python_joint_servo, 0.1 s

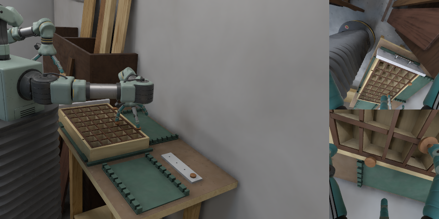R joints 93 57 -95 109 -136 113 149, 481 -352 102, 7 -18 -98, 71 70 -8, 142, tips 0 -95 138, 80 46 140, -82 48 139. L joints 101 43 -75 109 -127 138 43, 445 211 264, 0 -1 -100, 89 45 0, 142, tips 0 109 127, 95 -55 129, -95 -55 129. Torso joints 386. Base. Camera -691 -1046 715, 85 38 -37, 44 -89 11
right.servo_j([1.615, 0.999, -1.662, 1.894, -2.381, 1.968, 2.604])
right.gripper.move(0.142)
right.move_thumb(0.000, -0.095, 0.138)
right.move_index(0.080, 0.046, 0.140)
right.move_middle(-0.082, 0.048, 0.139)
left.servo_j([1.766, 0.753, -1.310, 1.899, -2.218, 2.412, 0.755])
left.gripper.move(0.142)
left.move_thumb(0.000, 0.109, 0.127)
left.move_index(0.095, -0.055, 0.129)
left.move_middle(-0.095, -0.055, 0.129)
torso.move(0.386)
base.move(0.000, 0.000, 0.000)

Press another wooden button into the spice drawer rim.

right.servo_j([1.611, 0.983, -1.676, 1.895, -2.402, 1.972, 2.605])
right.move_index(0.071, 0.033, 0.146)
left.servo_j([1.767, 0.752, -1.310, 1.899, -2.218, 2.413, 0.756])
left.move_index(0.096, -0.055, 0.128)
left.move_middle(-0.096, -0.055, 0.128)
